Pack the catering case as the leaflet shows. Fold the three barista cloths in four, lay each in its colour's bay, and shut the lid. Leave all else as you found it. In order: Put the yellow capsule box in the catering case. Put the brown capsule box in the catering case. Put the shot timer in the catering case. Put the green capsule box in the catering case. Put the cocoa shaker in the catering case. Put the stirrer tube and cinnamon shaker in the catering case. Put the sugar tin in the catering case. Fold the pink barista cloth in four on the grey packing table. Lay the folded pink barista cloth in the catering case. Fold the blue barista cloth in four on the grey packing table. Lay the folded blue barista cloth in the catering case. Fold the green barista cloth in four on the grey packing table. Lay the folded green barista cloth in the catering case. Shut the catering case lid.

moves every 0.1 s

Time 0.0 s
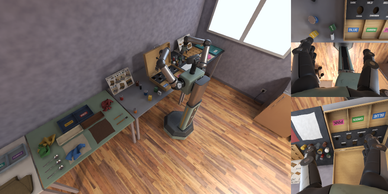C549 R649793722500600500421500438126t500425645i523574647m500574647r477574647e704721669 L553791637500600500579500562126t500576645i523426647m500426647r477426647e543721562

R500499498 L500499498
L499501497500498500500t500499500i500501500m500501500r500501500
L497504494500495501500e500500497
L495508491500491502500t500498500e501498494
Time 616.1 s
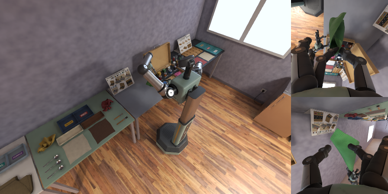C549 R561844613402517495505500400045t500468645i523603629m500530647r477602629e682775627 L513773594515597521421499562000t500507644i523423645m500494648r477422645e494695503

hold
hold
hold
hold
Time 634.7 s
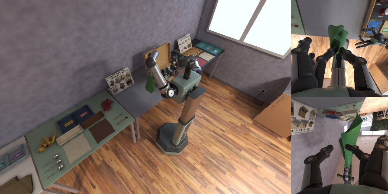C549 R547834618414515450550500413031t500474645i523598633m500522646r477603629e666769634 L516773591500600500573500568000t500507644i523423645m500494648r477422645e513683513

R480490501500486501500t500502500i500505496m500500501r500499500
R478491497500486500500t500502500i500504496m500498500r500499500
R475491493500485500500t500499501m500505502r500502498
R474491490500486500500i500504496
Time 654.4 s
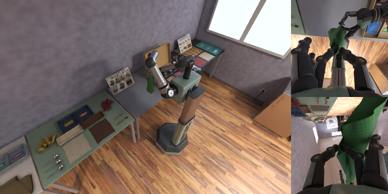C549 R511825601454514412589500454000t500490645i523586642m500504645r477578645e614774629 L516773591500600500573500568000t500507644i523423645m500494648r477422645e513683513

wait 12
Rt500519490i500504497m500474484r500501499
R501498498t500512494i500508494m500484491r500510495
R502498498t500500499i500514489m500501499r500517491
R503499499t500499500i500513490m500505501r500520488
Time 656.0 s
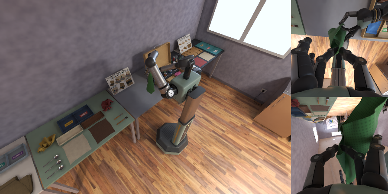C549 R511824601454514412589500454000t500489644i523591638m500506645r477589639e614774629 L516773591500600500573500568000t500507644i523423645m500494648r477422645e513683513

R504499500501500500500t500495500m500510501r500515489 L501499499500498500500
R505499501t500490501m500514502r500510492 L501500499500496500500
R507499505500501500500t500489501m500513501r500506495 L500500498500492500500
R511499509500502500500t500492500i500504497m500508500 L499499498500487500500
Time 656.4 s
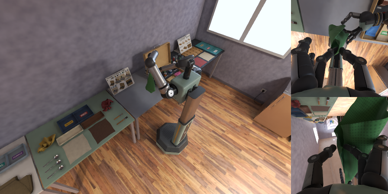C549 R514825603454514413588500453021t500481645i523596635m500519647r477602630e616773630 L516773591500600500566500575000t500507644i523423645m500494648r477422645e512683514

R516500513500502500500m500503500 L499499498500485500500
R519500516500502500500i500504497 L500499497500486500500
R520501517500502500500i500504496 L500498497500488500500
R519499516500502500500i500504496 L500498497500489500500
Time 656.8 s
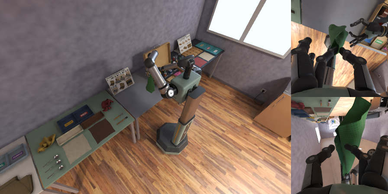C549 R521825611451514414587500450025t500478645i523600632m500521647r477603629e623772632 L516773590500600500550500587000t500507644i523423645m500494648r477422645e511684513

R514499511i500503497 L500499497500492500500
R509500507 L500499498500495500500
R505500502 L499499498
hold
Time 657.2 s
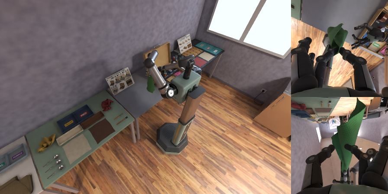C549 R525825614450514414586500450025t500478645i523602629m500521647r477603629e627772633 L515773590500600500544500590000t500507644i523423645m500494648r477422645e510685513

hold
R500499499
hold
hold
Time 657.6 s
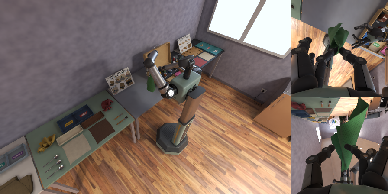C549 R525825614450514414586500450025t500478645i523602629m500521647r477603629e626772633 L515773590500600500544500590000t500507644i523423645m500494648r477422645e510685513

hold
R505499499500502500500 L500500499500496500500
R510499501500505500500 L500500499500491500500
R516498504501508500500 L500500500500486500500
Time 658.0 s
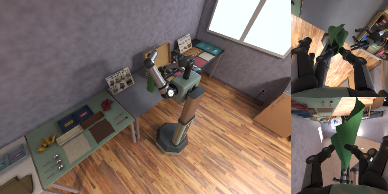C549 R527825615446514417584500445025t500478645i523602629m500521647r477603629e630771635 L515773590500600500536500593000t500507644i523423645m500494648r477422645e510685514

R519498505501510500500 L499500501500483500500
R519500504500510500500 L499500501500482500500
R518500503500510500500 L499500502500481501500
R516500503500511500500 L498500502500481501500
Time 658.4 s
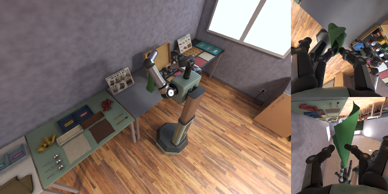C549 R535825617433515427574500433025t500478645i523602629m500521647r477603629e645768637 L515773592499600500508500600000t500507644i523423645m500494648r477422645e508687515

R515499503500510500500 L498500502500481500500
R516500502500510500500 L498500502501481500500
R516500501500510500500 L499500501501482500500
R514500500500510500500 L499500502500482500500
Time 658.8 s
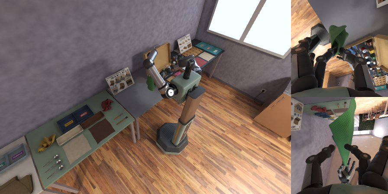C549 R541826619423514438563500422025t500478645i523602629m500521647r477603629e658767637 L514774593499600500480500598000t500507644i523423645m500494648r477422645e507690517

R513500499500510500500 L499500502500481500500
R512501498500511500500 L499500503500481500500
R511501497500511500500 L499500503500482500500e506500506
R511499496500510500500 L499501503500482500500e508497505
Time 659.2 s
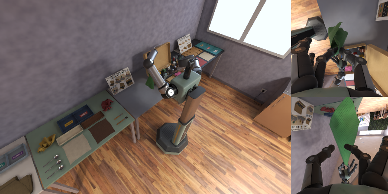C549 R546826619414515451549500413025t500478645i523602629m500521647r477603629e668766635 L514774595499600500453500589000t500507644i523423645m500494648r477422645e508691520

R511499496500510500500 L500500502500481500500e505500506
R509499495500510500500 L500500502501481500500
R507500494500510500500 L499500503501481500500
R505499494500511500500 L498500503500482500500e506501507
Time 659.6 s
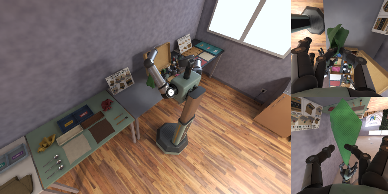C549 R550826618407515465535500406025t500478645i523602629m500521647r477603629e676766632 L514774597500600500430500571000t500507644i523423645m500494648r477422645e508691521

R505500493500511500500 L499500503500482500500e509499507
R505500491501511501500 L501499503500481500500
R505500489500511500500e506502497 L501499503500481500500
R504498489500511500500 L500500505500481500500
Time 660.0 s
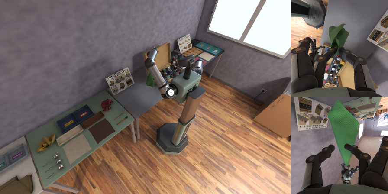C549 R552826615403515482519500402025t500478645i523602629m500521647r477603629e681767630 L514774600499600499413500549000t500507644i523423645m500494648r477422645e510692524

R503498488500511500500 L500501506501481500500e507501508
R503499487500511500500 L500501506501481500500e508500508
R504498486500511500500 L501499505500481500500
R504498485500512500500 L502500506500481500500
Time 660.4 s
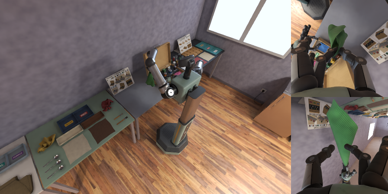C549 R554826611401515498502500400025t500478645i523602629m500521647r477603629e683769628 L514775603500600499402500522000t500507644i523423645m500494648r477422645e513693527

R503499485501512501500 L502500507501482500500e507505510
R503500486501511501500 L501501507500481500500e509502509
R502500486500511500500 L501501506500481500500e508504511
R502500486500511500500 L502500507501482500500e505507511
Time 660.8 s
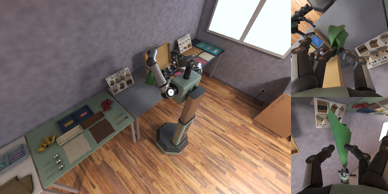C549 R555826606402514515485500401025t500478645i523602629m500521647r477603629e681776627 L515775607500600499400500493000t500507644i523423645m500494648r477422645e515694530

R502500486500511500500 L502501506501481500500e507505510
R500499487500511500500 L502500505500481500500e510502509
R499499489500512500500 L503499505500481500500
R499499490500512500500 L503499504501481500500
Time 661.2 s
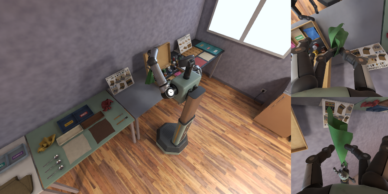C549 R555826601406515532468500405025t500478645i523602629m500521647r477603629e676788624 L516776611500600499406500465000t500507644i523423645m500494648r477422645e518696534

R498499490500511501500 L501499503501481500500e505504507
R497499491501511501500e487536480 L500499502500481500500e508501506
R497499493501510500500e492535475 L502499502500482500500e506502507
R498499494500508500500e494527480 L503499501500482500500e504503506
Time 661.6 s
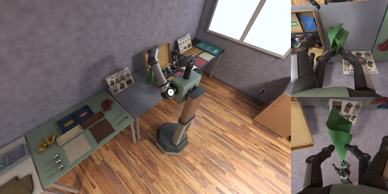C549 R554826599412514545454500411025t500478645i523602629m500521647r477603629e670803616 L516776613500600499420500440000t500507644i523423645m500494648r477422645e520696536

R498499495500505500500e494518486 L502499500500481500500e504502504
R496499496500504500500e495515488 L501499500500481500500e503502503
R495499496500504500500m500499500e495514488 L500500500500482500500e502504504
R495500495500503500500e495513488 L500500500500482500500e503502503
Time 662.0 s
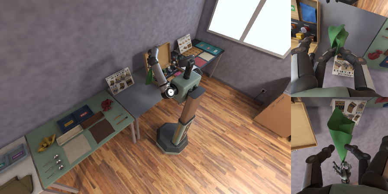C549 R553826598415515550449500414025t500478645i523602629m500520647r477603629e668810610 L517776614500600499440499420000t500507644i523423645m500494648r477422645e521697537

R496500495500503500500e495513488 L501499500501482500500e503502503
R497499496500503500500e495513487 L502499499501481500500e502504503
R496499496500503500500e495513486 L502499499500481500500e503502504
R495499496500504500500e494512485 L502499500500482500500e504501504
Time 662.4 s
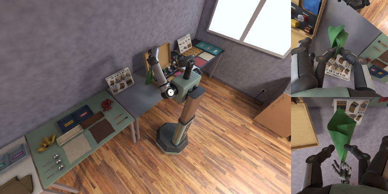C549 R551826597418515555445500417024t500478645i523602629m500520647r477603629e667816604 L518775614500600499465499406000t500507644i523423645m500494648r477422645e522697537

R496500496501504500500e493512485 L501499500500482500500e503502504
R496500496501503500500e495511486 L500500500500481500500e502504504
R495499497500503500500t500501500e495511486 L500500500500481500500e504502503
R495499497500503500500e494510486 L501499500500482500500e503502503
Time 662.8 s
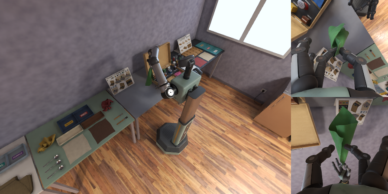C549 R549826596420515559441500420024t500478645i523602629m500520647r477603629e664821597 L518776615500600499493499400000t500507644i523423645m500494648r477422645e523697538

R496499497500504500500e494510485 L501498499500482500500e500503503
R495499498500504501500e493510485 L501499498501482500500e501501502
R493499498500503500500e493510485 L500500498500481500500e501501501
R493499498500503500500e492509485 L500500498500481500500
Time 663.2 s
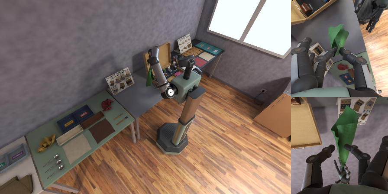C549 R547826596423515563437500423023t500479645i523602629m500520647r477603629e662826590 L518776616501600499522499402000t500507644i523423645m500494648r477422645e523698538

R493500498500503500500e492508484 L500500499500482500500
R494500498500503500500e493508486 L500499499500484500500e502500501
R495499499500503500500e494506487 L501499499500487500500e503499500
R497499499e497505489 L501499497500490500500
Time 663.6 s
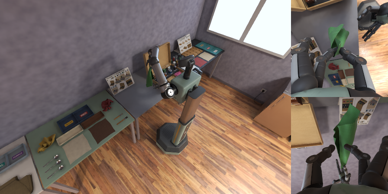C549 R544826596426515566433500426023t500479645i523602629m500520647r477603629e659829583 L518776616501600499543499410000t500507644i523423645m500494648r477422645e523698539

R498499499501501500500e500504491 L501499498501493500500
L500499498
R500499499500500500500
hold
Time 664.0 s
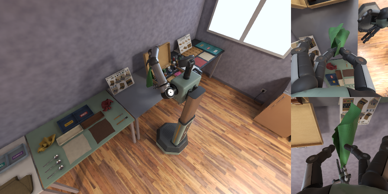C549 R544826596427514567433500426023t500479645i523602629m500520647r477603629e659830581 L518776616501600500547500412000t500507644i523423645m500494648r477422645e522698538

hold
hold
hold
hold
hold
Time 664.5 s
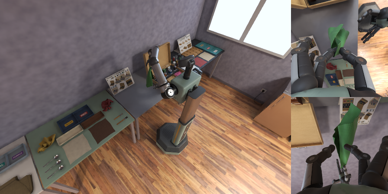C549 R544826596427514567433500426023t500479645i523602629m500520647r477603629e659830581 L518776616501600500547500412000t500507644i523423645m500494648r477422645e522698538

hold
hold
hold
hold
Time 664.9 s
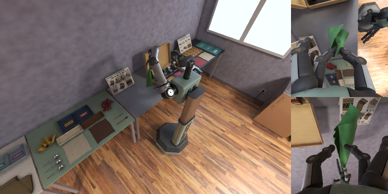C549 R544826596427514567433500426023t500479645i523602629m500520647r477603629e659830581 L518776616501600500547500412000t500507644i523423645m500494648r477422645e522698538

hold
hold
hold
hold
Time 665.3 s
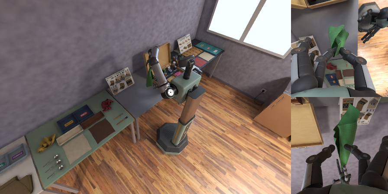C549 R544826596427514567433500426023t500479645i523602629m500520647r477603629e659830581 L518776616501600500547500412000t500507644i523423645m500494648r477422645e522698538

hold
hold
hold
hold
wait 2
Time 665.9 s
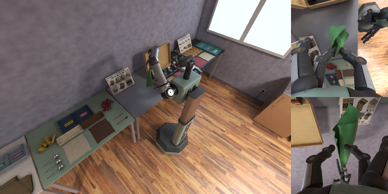C549 R544826596427514567433500426023t500479645i523602629m500520647r477603629e659830581 L518776616501600500547500412000t500507644i523423645m500494648r477422645e522698538

R498498502e501500500
R496497506e502500500
R494496510500499500500e503499500
R492496514e504499500
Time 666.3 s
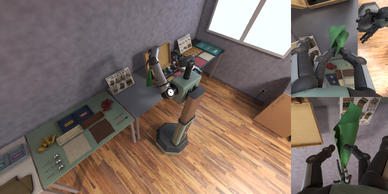C549 R542826599426514566433500426023t500479645i523602629m500520647r477603629e660830580 L518776616501600500547500412000t500507644i523423645m500494648r477422645e522698538

R491496516500498500500e503499502
R492496516
R494497514
R494497513500499500500
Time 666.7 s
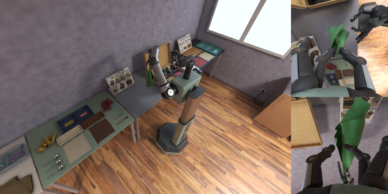C549 R538824606425514565434500425023t500479645i523602629m500520647r477603629e661829583 L518776616501600500547500412000t500507644i523423645m500494648r477422645e522698538

R495497508
R497497505
hold
hold
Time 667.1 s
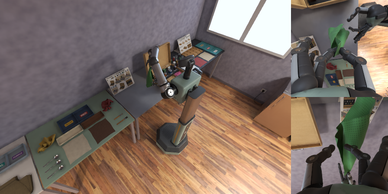C549 R537824610425515564435500424023t500479645i523602629m500520647r477603629e660828585 L518776616501600500547500412000t500507644i523423645m500494648r477422645e522698538

hold
hold
hold
hold
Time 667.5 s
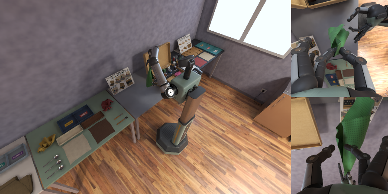C549 R537824609425515564435500424023t500479645i523602629m500520647r477603629e660828585 L518776616501600500547500412000t500507644i523423645m500494648r477422645e522698538

hold
hold
hold
hold
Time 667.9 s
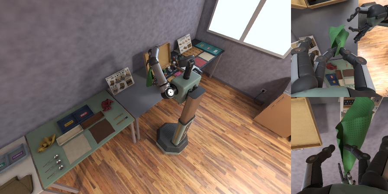C549 R537824609425515564435500424023t500479645i523602629m500520647r477603629e660828585 L518776616501600500547500412000t500507644i523423645m500494648r477422645e522698538

hold
hold
hold
hold
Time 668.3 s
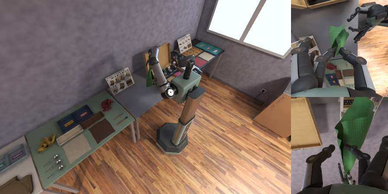C549 R537824609425515564435500424023t500479645i523602629m500520647r477603629e660828585 L518776616501600500547500412000t500507644i523423645m500494648r477422645e522698538

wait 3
R498499501
R495499504
R493499506
R492500507
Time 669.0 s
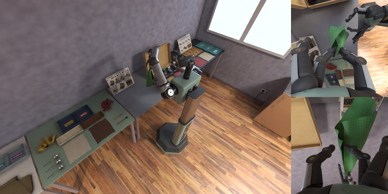C549 R535824611425515564435500424023t500479645i523602629m500520647r477603629e659828586 L518776616501600500547500412000t500507644i523423645m500494648r477422645e522698538

R492499508
R492498508
R491499508
R491499509
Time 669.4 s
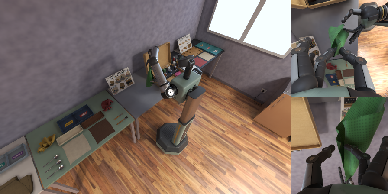C549 R531824616425515564435500424023t500479645i523602629m500520647r477603629e656827589 L518776616501600500547500412000t500507644i523423645m500494648r477422645e522698538

R492498508
R493499506
R495499503
R497499501
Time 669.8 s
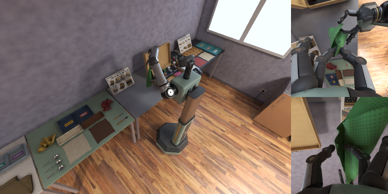C549 R528824619425515564435500424023t500479645i523602629m500520647r477603629e654827590 L518776616501600500547500412000t500507644i523423645m500494648r477422645e522698538

hold
hold
hold
hold
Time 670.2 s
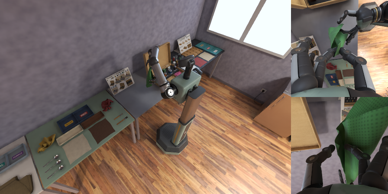C549 R527824619425515564435500424023t500479645i523602629m500520647r477603629e654827590 L518776616501600500547500412000t500507644i523423645m500494648r477422645e522698538

hold
hold
hold
hold
hold
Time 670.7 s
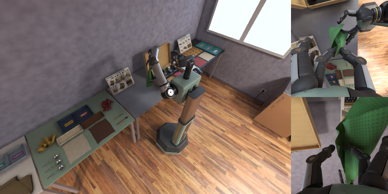C549 R527824619425515564435500424023t500479645i523602629m500520647r477603629e654827590 L518776616501600500547500412000t500507644i523423645m500494648r477422645e522698538

hold
hold
hold
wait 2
Rt500503500m500496500
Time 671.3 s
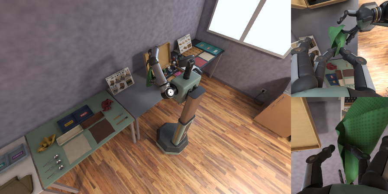C549 R527824619425515564435500424023t500479645i523602629m500520647r477603629e654827590 L518776616501600500547500412000t500507644i523423645m500494648r477422645e522698538

Rt500502500m500495499
Rt500509497i500496504m500485494r500497503
Rt500502500i500501500m500498500r500500499
Rt500504499i500499501m500495499r500499500
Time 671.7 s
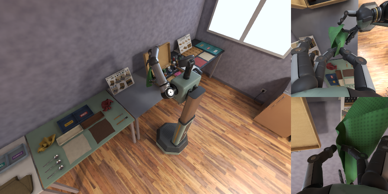C549 R527824619425515564435500424009t500484644i523602630m500511644r477601631e654827590 L518776616501600500547500412000t500507644i523423645m500494648r477422645e522698538

Rt500508497i500498502m500489496r500497502
Rt500500501i500501499m500501501r500502499
Rt500497501
Rt500503499i500502498m500496499r500500501
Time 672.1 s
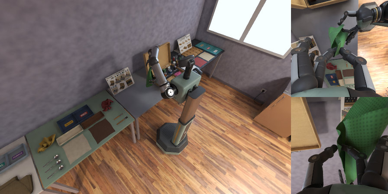C549 R527824619425515564435500424008t500485644i523600632m500510645r477603629e654827590 L518776616501600500547500412000t500507644i523423645m500494648r477422645e522698538

Rt500512495i500498501m500482491r500494505
Rt500518492i500495504m500473485
Rt500496502i500504497m500506503r500502498
Rt500503500i500505496m500495499r500505496
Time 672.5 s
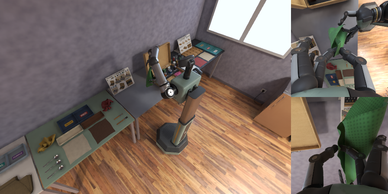C549 R527824619425515564435500424000t500488643i523596635m500506644r477596635e654827590 L518776616501600500547500412000t500507644i523423645m500494648r477422645e522698538

Rt500509497i500503497m500486494r500503498
Rt500516492i500497502m500476486r500497502
Rt500517492i500493505m500476486r500493505
Ri500494505r500494505
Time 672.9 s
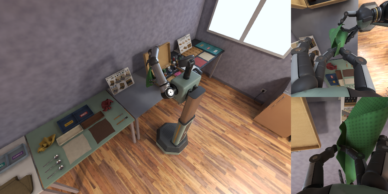C549 R527824619425515564435500424000t500488643i523594636m500504644r477594636e654827590 L518776616501600500547500412000t500507644i523423645m500494648r477422645e522698538

Ri500493504m500476486r500493504
Rt500517491i500493504r500493504
Ri500494504r500494504
Ri500493504r500493504
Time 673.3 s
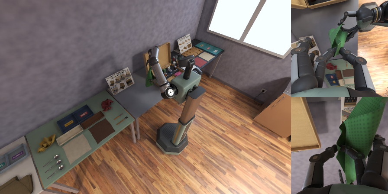C549 R527824619425515564435500424000t500488643i523587640m500504644r477587641e654827590 L518776616501600500547500412000t500507644i523423645m500494648r477422645e522698538

Ri500493504r500493504
Ri500496502r500496502
Ri500497502r500497501
Ri500497501r500498501
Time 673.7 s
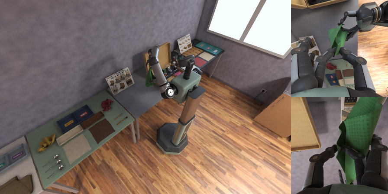C549 R527824619425515564435500424000t500488643i523582644m500504644r477581644e654827590 L518776616501600500547500412000t500507644i523423645m500494648r477422645e522698538

Rr500497501
Ri500499500r500497501
Ri500498501
hold
